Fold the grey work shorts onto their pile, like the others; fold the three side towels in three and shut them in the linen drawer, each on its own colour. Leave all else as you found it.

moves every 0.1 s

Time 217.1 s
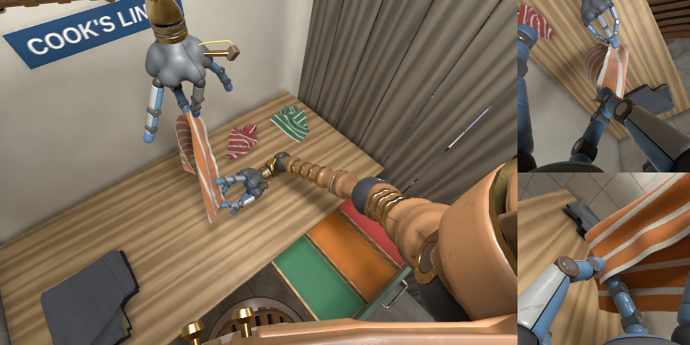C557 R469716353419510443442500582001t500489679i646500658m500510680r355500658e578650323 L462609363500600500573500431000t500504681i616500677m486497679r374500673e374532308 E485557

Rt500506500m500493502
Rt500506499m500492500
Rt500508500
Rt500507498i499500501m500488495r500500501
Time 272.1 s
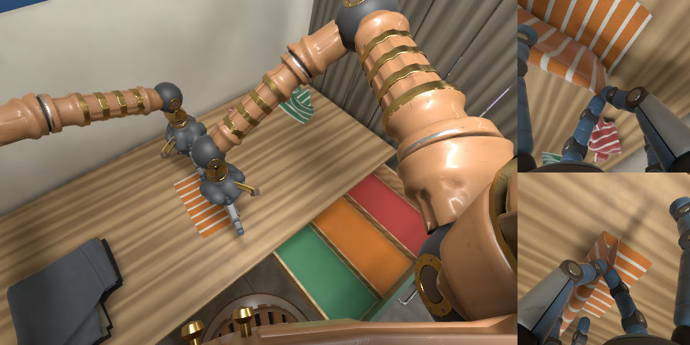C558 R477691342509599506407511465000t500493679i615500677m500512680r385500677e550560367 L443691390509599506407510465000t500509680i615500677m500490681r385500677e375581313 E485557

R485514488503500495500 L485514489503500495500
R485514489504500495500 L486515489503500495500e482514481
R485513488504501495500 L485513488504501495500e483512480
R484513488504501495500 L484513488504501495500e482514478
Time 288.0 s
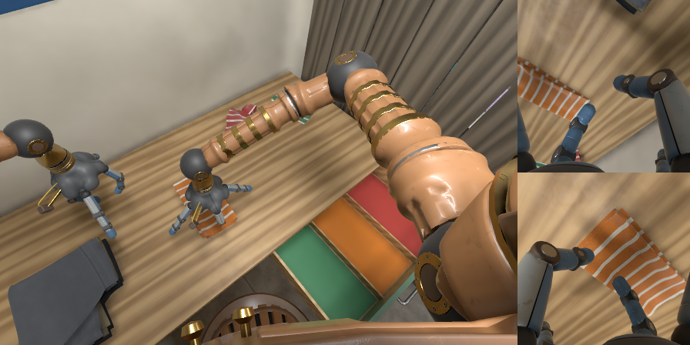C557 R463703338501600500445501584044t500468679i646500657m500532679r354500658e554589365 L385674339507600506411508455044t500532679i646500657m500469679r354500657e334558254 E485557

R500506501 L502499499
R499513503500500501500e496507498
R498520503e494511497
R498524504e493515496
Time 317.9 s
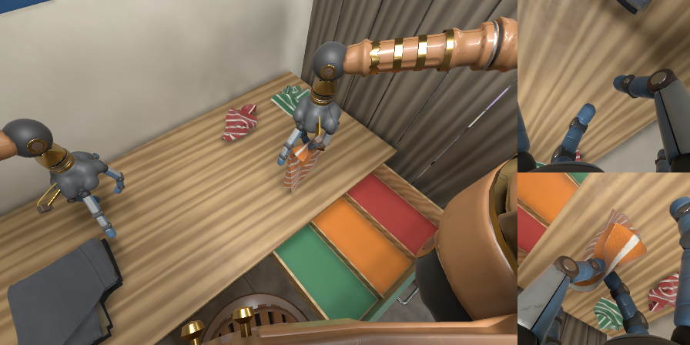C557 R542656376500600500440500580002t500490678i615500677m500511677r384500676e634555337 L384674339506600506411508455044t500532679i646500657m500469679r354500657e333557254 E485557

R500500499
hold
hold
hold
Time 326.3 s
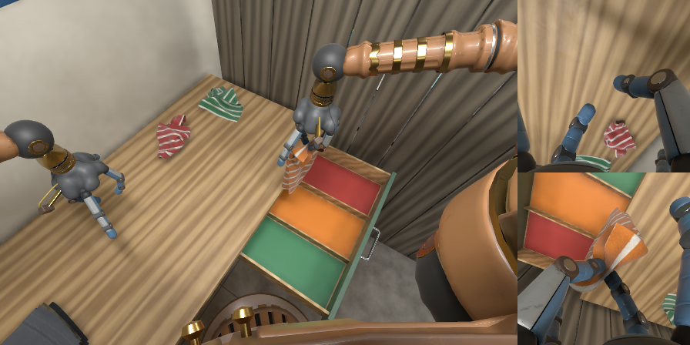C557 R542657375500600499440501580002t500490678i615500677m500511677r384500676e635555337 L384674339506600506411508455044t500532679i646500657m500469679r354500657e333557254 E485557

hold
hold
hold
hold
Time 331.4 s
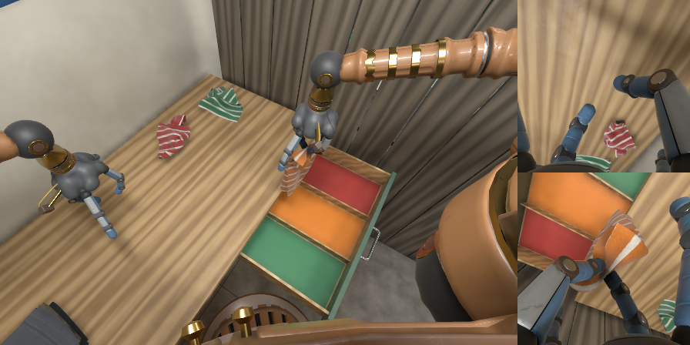C557 R542662375500600499434501575002t500490678i615500677m500511677r384500677e634558338 L384674339506600506411508455044t500532679i646500657m500469679r354500657e333557254 E485557

R498519498501491500500
R499518498501491500500
R499518498501492500500e495510505
R498519497500494500500e493509506
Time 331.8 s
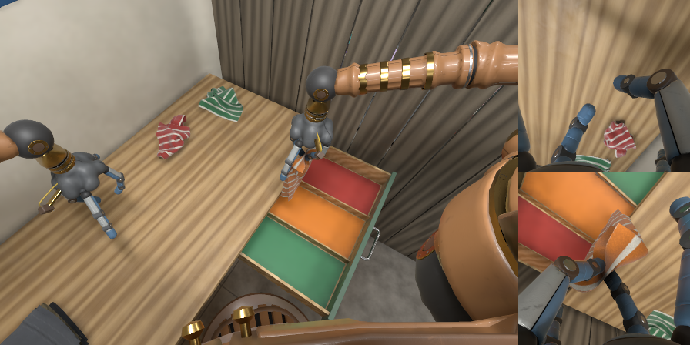C557 R541671374500600500425500566002t500490678i615500677m500511677r384500676e632563339 L384674339506600506411508455044t500532679i646500657m500469679r354500657e333557254 E485557

R497518499500494501500
R497517500500494501500
R498517499500494500500
R499518498501495500500
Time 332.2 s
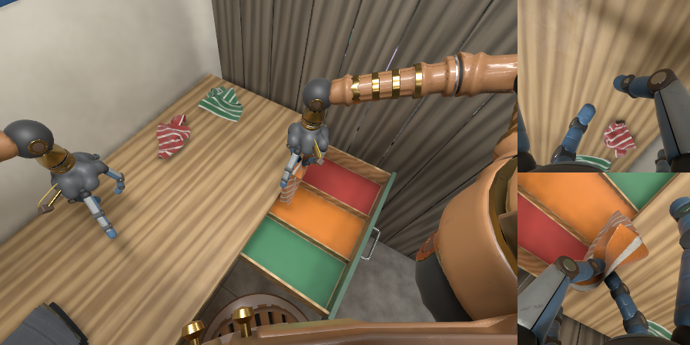C557 R540679374500600500419500558002t500490678i615500677m500511677r384500676e630568341 L384674339506600506411508455044t500532679i646500657m500469679r354500657e333557254 E485557

R499519498501496500500
R499519499500497500500
R499519500e492511505
R499518501
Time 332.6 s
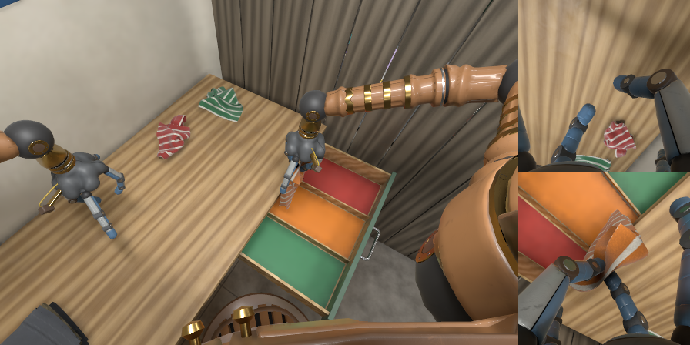C557 R539689375500600500417500556002t500490678i615500677m500511677r384500676e628574342 L384675339506600506411508455044t500532679i646500657m500469679r354500657e333558254 E485557

R498514501501500500500
R498510499
R499505499
hold
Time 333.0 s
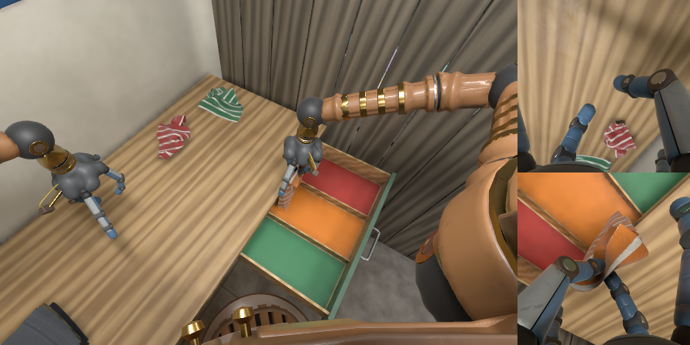C557 R538693375500600500417500556002t500490678i615500677m500511677r384500677e627578342 L384675339506600506411508455044t500532679i646500657m500469679r354500657e333558254 E485557

hold
hold
hold
hold
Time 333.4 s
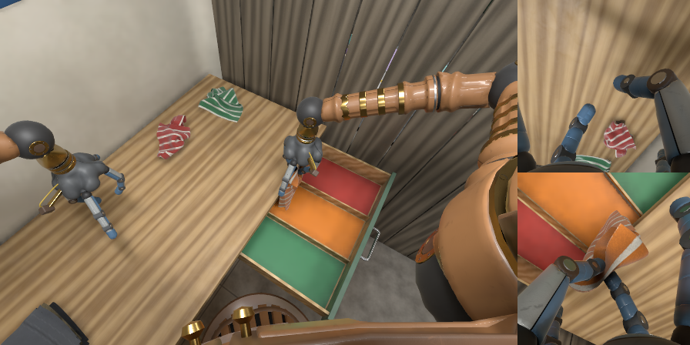C557 R538693375500600500417500556002t500490678i615500677m500511677r384500676e627578342 L384675339506600506411508455044t500532679i646500657m500469679r354500657e333558254 E485557

hold
hold
hold
hold
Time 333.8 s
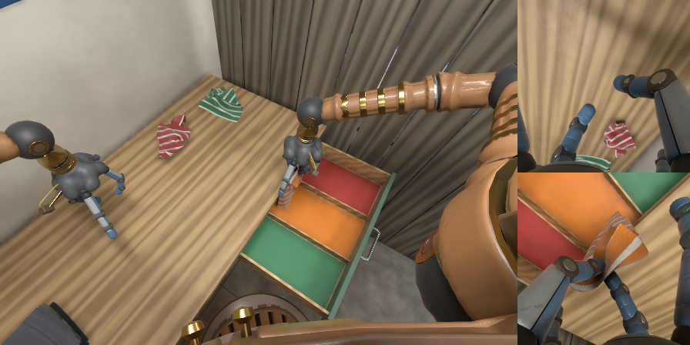C557 R538693375500600500417500556002t500490678i615500677m500511677r384500676e627578342 L384675339506600506411508455044t500532679i646500657m500469679r354500657e333558254 E485557

hold
hold
hold
hold
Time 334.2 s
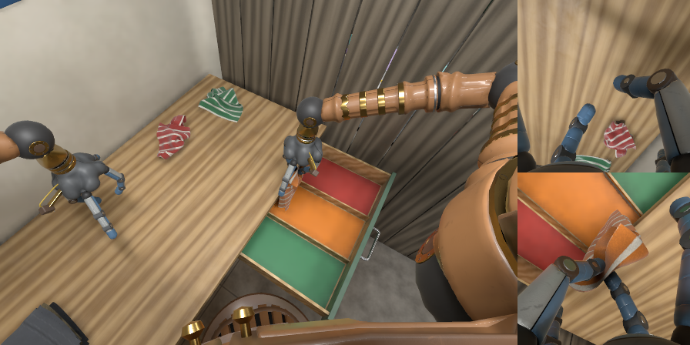C557 R538693375500600500417500556002t500490678i615500677m500511677r384500676e627578342 L384675339506600506411508455044t500532679i646500657m500469679r354500657e333558254 E485557

hold
hold
hold
hold
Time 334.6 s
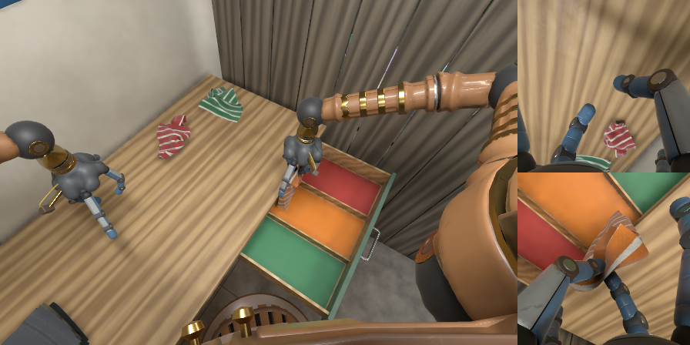C557 R538693375500600500417500556002t500490678i615500677m500511677r384500677e627578342 L384675339506600506411508455044t500532679i646500657m500469679r354500657e333558254 E485557

hold
hold
hold
hold
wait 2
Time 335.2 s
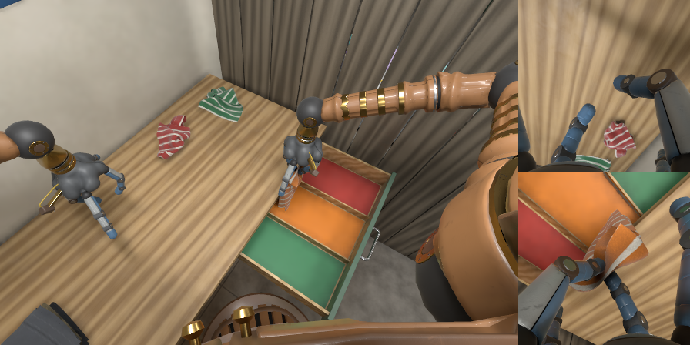C557 R538693375500600500417500556002t500490678i615500677m500511677r384500676e627578342 L384675339506600506411508455044t500532679i646500657m500469679r354500657e333558254 E485557

R500503499
R499507499
R499512500
R500515499
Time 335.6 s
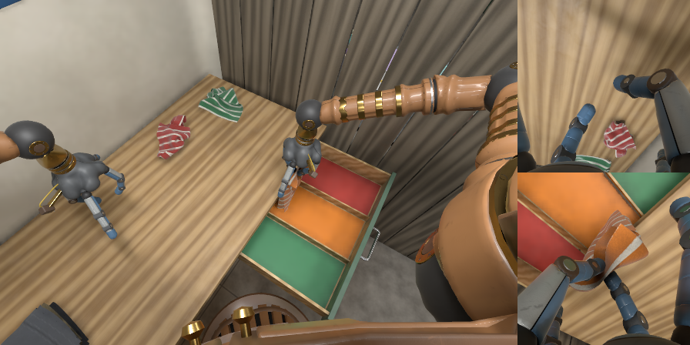C557 R538696375500600500417500556002t500490678i615500677m500511677r384500676e626580343 L384675339506600506411508455044t500532679i646500657m500469679r354500657e333558255 E485557

R503515497
R506513495500500500500e499507500
R509512493e501505498
R510510491
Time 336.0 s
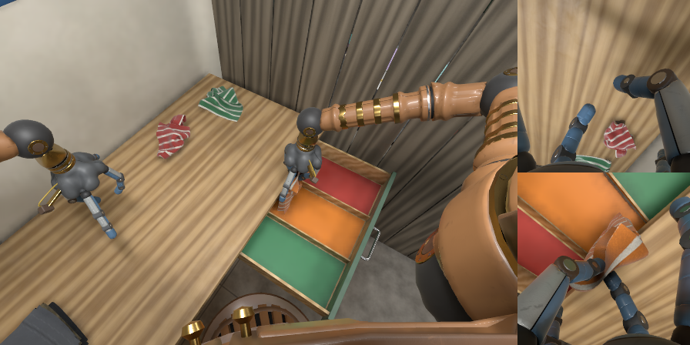C557 R540702373500600500417500556002t500490678i615500677m500511677r384500677e627583342 L384674339506600506411508455044t500532679i646500657m500469679r354500657e333557254 E485557

R511509491
R512510491
R512509493
R512508493
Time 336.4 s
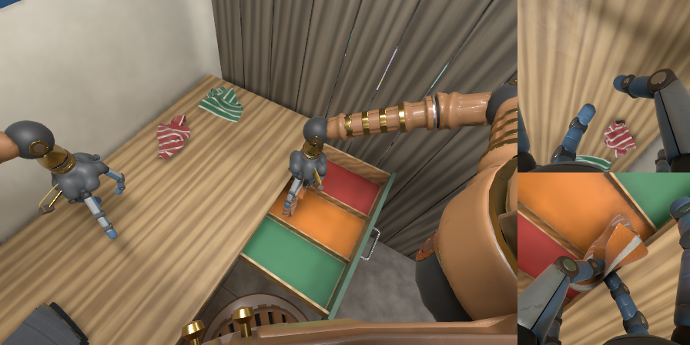C557 R545707370500600500417500556002t500490678i615500677m500511677r384500677e630585338 L384675339506600506411508455044t500532679i646500657m500469679r354500657e333558255 E485557

R511509492
R510509492
R510510492
R510510493
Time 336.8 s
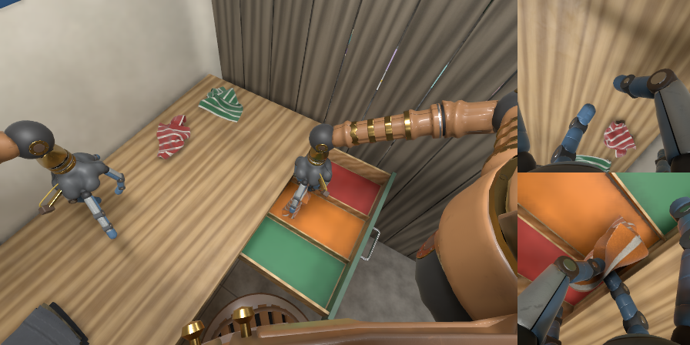C557 R549712367500600500417500556002t500490678i615500677m500511677r384500676e633588335 L384675339506600506411508455044t500532679i646500657m500469679r354500657e333558255 E485557

R510510493
R511510492
R511511492e503503497
R510511492
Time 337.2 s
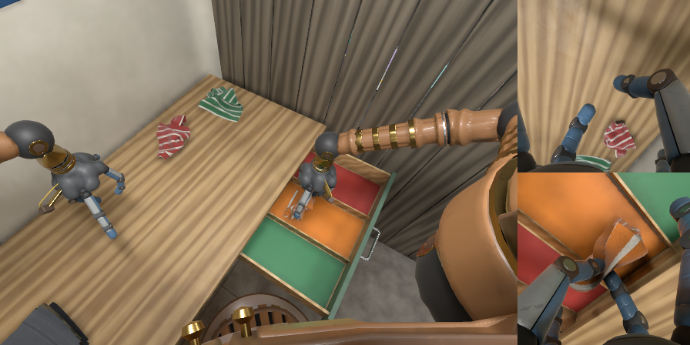C557 R554717364500600500417500556002t500490678i615500677m500511677r384500677e635589332 L384674339506600506411508455044t500532679i646500657m500469679r354500657e333557255 E485557

R509510492
R510510492
R511510493
R511510492
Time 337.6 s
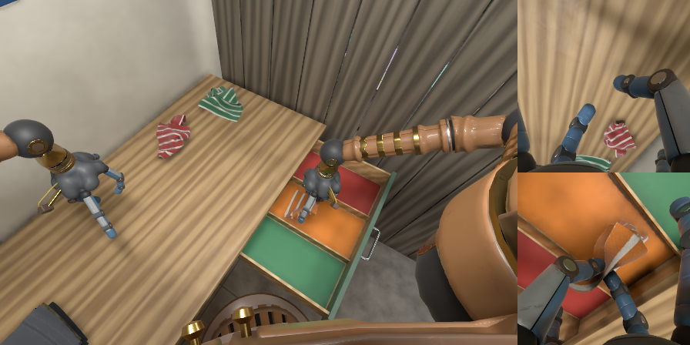C557 R558721361500600500417500556002t500490678i615500677m500511677r384500676e638591329 L384674339506600506411508455044t500532679i646500657m500469679r354500657e333557254 E485557

R511511492
R511512493
R511512493
R510511493
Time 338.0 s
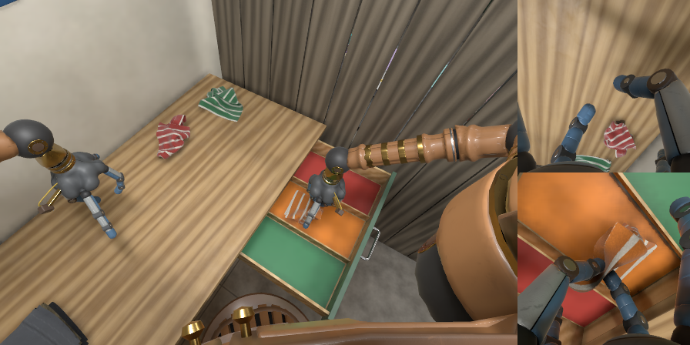C557 R563727358500600500417500556002t500490678i615500677m500511677r384500676e640594325 L384674339506600506411508455044t500532679i646500657m500469679r354500657e333557255 E485557

R509510493e504512488
R509510493e507519482
R508508494e505515486
R506505495
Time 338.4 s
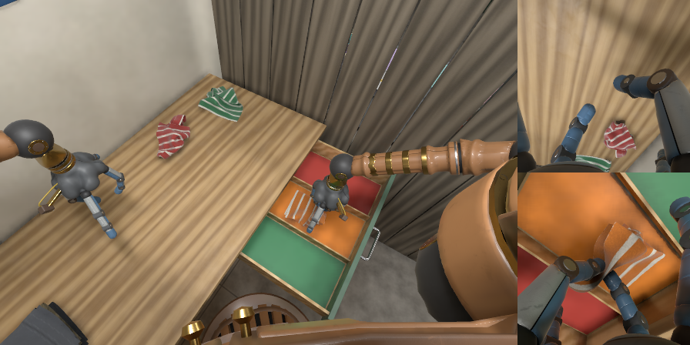C557 R567731356500600500417500556002t500490678i615500677m500511677r384500677e643599319 L384674339506600506411508455044t500532679i646500657m500469679r354500657e333557255 E485557

hold
hold
hold
hold
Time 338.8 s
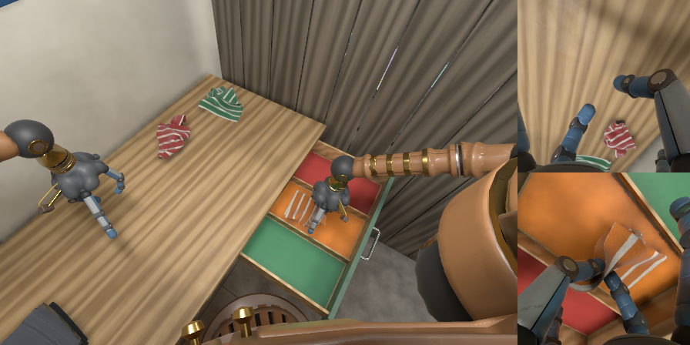C557 R568732355500600500417500556002t500490678i615500677m500511677r384500677e643600318 L384674339506600506411508455044t500532679i646500657m500469679r354500657e333557255 E485557

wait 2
Rr502500500
Ri497500501r504500502
Rr505500502
Rr505500502
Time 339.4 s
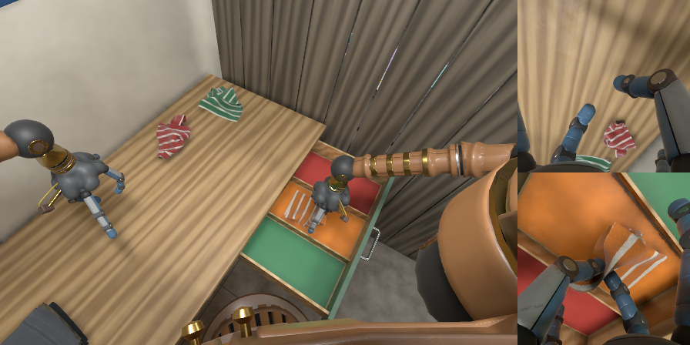C557 R568732355500600500417500556002t500490678i613500678m500511677r389500678e643600318 L384674339506600506411508455044t500532679i646500657m500469679r354500657e333557255 E485557

Ri498500501r503500501
Ri498500501r502500500
hold
Ri499500500r502500500
Rr503500501
Rr503500501
Ri499500500
Ri498500500r502500500
hold
Ri498500500r502500500
Ri497500501r502500500
Ri497500501r502500500
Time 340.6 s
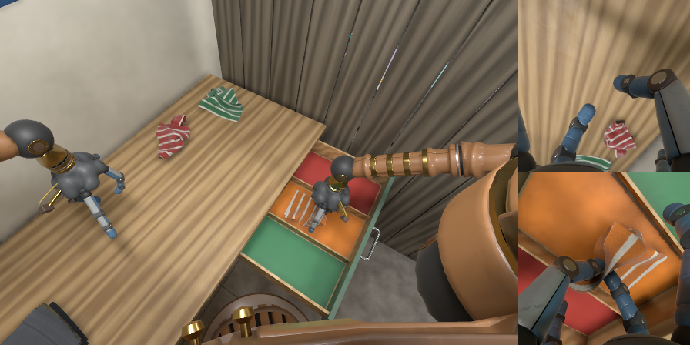C557 R568732355500600500417500556002t500490678i607500679m500511677r397500680e643600318 L384674339506600506411508455044t500532679i646500657m500469679r354500657e333557255 E485557

Ri497500501r502500500
Rr503500500
hold
Ri499500500r503500500
Rr503500500
Ri499500500r503500500
Ri499500500r503500500
Ri499500500r503500500
Ri498500500r503500500
Rr503500500
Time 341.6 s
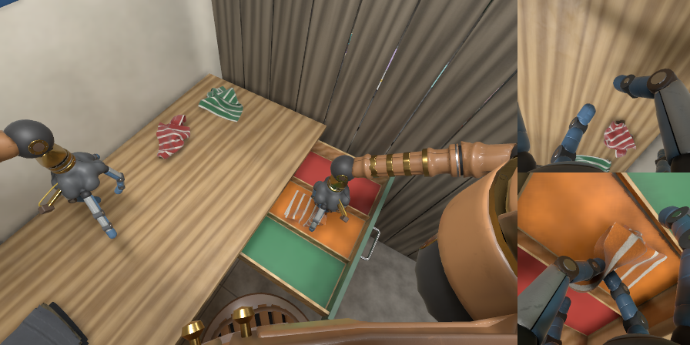C557 R568732355500600500417500556002t500490678i601500680m500511677r407500680e643600318 L384674339506600506411508455044t500532679i646500657m500469679r354500657e333557255 E485557

Ri498500500r503500500
Ri498500500r503500500
Rr503500500
Ri498500500
Ri498500500r502500500
Ri498500500r502500500
Ri498500500r502500500
Ri498500500r502500500
Ri498500500
Ri498500500r502500500
Ri498500500
Ri498500500
Ri498500500r502500499
Ri498500500
hold
